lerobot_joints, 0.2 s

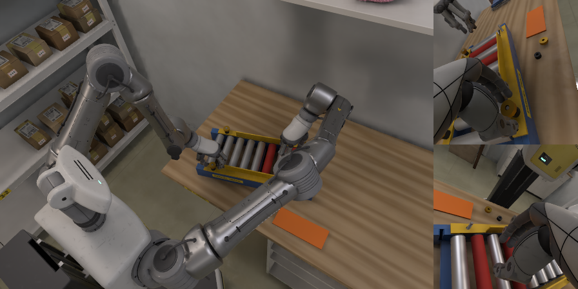R joints 94 44 -111 41 -38 110 29, 665 -266 156, 0 0 -100, -94 34 0, 36, tips 14 24 134, 25 77 135, 7 76 135, -11 43 71. L joints 141 20 -139 131 161 24 -13, 486 -13 95, 0 0 -100, -53 85 0, 39, tips 14 -22 134, 26 -77 135, 7 -77 135, -11 -45 68. Torso joints 630. Base. Camera 59 -505 1103, 41 43 -80, 59 -80 -12
{"right_j1.pos": 94.2, "right_j2.pos": 44.3, "right_j3.pos": -110.7, "right_j4.pos": 40.8, "right_j5.pos": -38.5, "right_j6.pos": 110.2, "right_j7.pos": 29.4, "right_grip.pos": 34, "right_thumb_x.pos": 14.3, "right_thumb_y.pos": 24.5, "right_thumb_z.pos": 134.3, "right_index_x.pos": 25.4, "right_index_y.pos": 76.5, "right_index_z.pos": 135.4, "right_middle_x.pos": 7.2, "right_middle_y.pos": 76.4, "right_middle_z.pos": 134.8, "right_ring_x.pos": -10.7, "right_ring_y.pos": 43.4, "right_ring_z.pos": 71.0, "left_j1.pos": 140.8, "left_j2.pos": 20.0, "left_j3.pos": -139.5, "left_j4.pos": 130.5, "left_j5.pos": 161.3, "left_j6.pos": 23.7, "left_j7.pos": -12.9, "left_grip.pos": 37, "left_thumb_x.pos": 14.0, "left_thumb_y.pos": -22.4, "left_thumb_z.pos": 133.9, "left_index_x.pos": 25.7, "left_index_y.pos": -77.4, "left_index_z.pos": 135.1, "left_middle_x.pos": 6.8, "left_middle_y.pos": -77.3, "left_middle_z.pos": 135.0, "left_ring_x.pos": -10.6, "left_ring_y.pos": -44.9, "left_ring_z.pos": 67.6, "t1.pos": 629.6, "forward.pos": 0.0, "left.pos": 0.0, "turn_left.pos": 0.0}

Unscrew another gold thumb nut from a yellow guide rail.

{"right_j1.pos": 94.2, "right_j2.pos": 44.2, "right_j3.pos": -110.7, "right_j4.pos": 40.7, "right_j5.pos": -38.5, "right_j6.pos": 110.3, "right_j7.pos": 29.4, "right_grip.pos": 35, "right_thumb_x.pos": 14.4, "right_thumb_y.pos": 23.9, "right_thumb_z.pos": 134.2, "right_index_x.pos": 25.5, "right_index_y.pos": 77.0, "right_index_z.pos": 135.4, "right_middle_x.pos": 7.2, "right_middle_y.pos": 75.5, "right_middle_z.pos": 134.8, "right_ring_x.pos": -10.7, "right_ring_y.pos": 43.2, "right_ring_z.pos": 70.3, "left_j1.pos": 140.4, "left_j2.pos": 20.8, "left_j3.pos": -139.4, "left_j4.pos": 130.6, "left_j5.pos": 159.7, "left_j6.pos": 23.0, "left_j7.pos": -13.5, "left_grip.pos": 37, "left_thumb_x.pos": 14.0, "left_thumb_y.pos": -23.5, "left_thumb_z.pos": 133.9, "left_index_x.pos": 25.6, "left_index_y.pos": -77.6, "left_index_z.pos": 135.1, "left_middle_x.pos": 6.8, "left_middle_y.pos": -77.5, "left_middle_z.pos": 135.0, "left_ring_x.pos": -10.6, "left_ring_y.pos": -44.4, "left_ring_z.pos": 69.8, "t1.pos": 629.6, "forward.pos": 0.0, "left.pos": 0.0, "turn_left.pos": 0.0}
